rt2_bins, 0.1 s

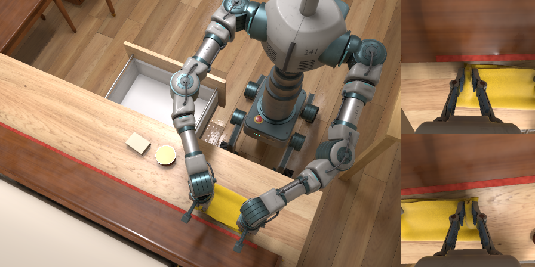R 681 -77 820, 11 2 -99, -6 -100 -2, 16. L 692 93 821, 11 -1 -99, -6 -100 0, 16. Base. Camera 879 81 2112, -32 -20 -93, -43 90 -5

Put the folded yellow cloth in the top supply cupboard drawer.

0 128 129 129 129 128 128 234 128 128 128 128 129 128 234 128 128 128
